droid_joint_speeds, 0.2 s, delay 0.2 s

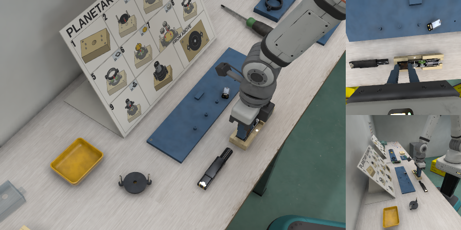R joints 16 26 132 0 22 10, 428 -108 43, 0 0 -100, -44 -90 0, 24. Torso joints 480. Base. Camera 529 542 955, 6 -58 -81, -99 -15 3

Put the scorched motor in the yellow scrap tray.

[-0.10, -0.13, -0.15, 0.00, 0.28, 0.10, 0.84, 0.000, 0.000, 0.000, 0.00]
